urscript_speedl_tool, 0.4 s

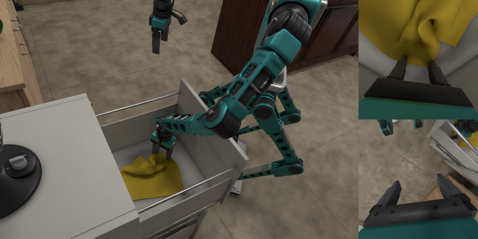R -13 576 921, 0 100 0, -28 0 -96, 94. L 29 934 631, 0 100 0, -87 0 50, 56. Camera 1326, 8 74 66, 99 -11 0

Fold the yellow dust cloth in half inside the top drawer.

speedl(in_tool([0.000, 0.000, 0.000, 0.00, 0.00, 0.00]), a=5) # right
rq_move(0) # right
speedl(in_tool([-0.002, 0.000, 0.022, 0.00, 0.00, 0.00]), a=5) # left
rq_move(104) # left
